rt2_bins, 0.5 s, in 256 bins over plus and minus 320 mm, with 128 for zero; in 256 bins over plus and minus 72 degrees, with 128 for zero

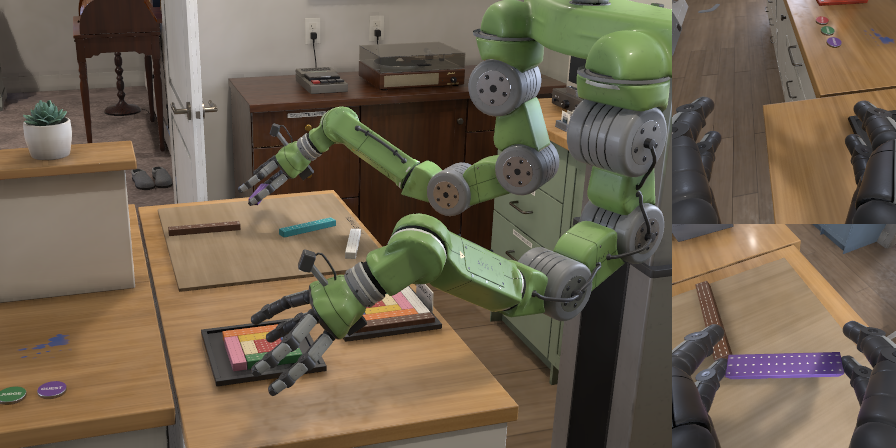R 514 -574 983, 71 -34 -62, -44 -90 0, 108, tips 18 -62 146, 18 62 147, -18 63 146, -18 -63 146. L 659 299 1038, 81 -14 -57, -17 -99 0, 126, tips 18 72 146, 18 -72 146, -18 -72 147, -18 72 147. Base. Camera 856 1367 1641, -25 -90 -36, -96 27 0

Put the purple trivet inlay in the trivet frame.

0 162 172 129 128 128 138 36 128 128 128 128 128 128 128 127 128 128 128 128 128 128 128 128 128 128 0 128 128 128 128 128 128 128 128 128 128 128 128 128 128 128
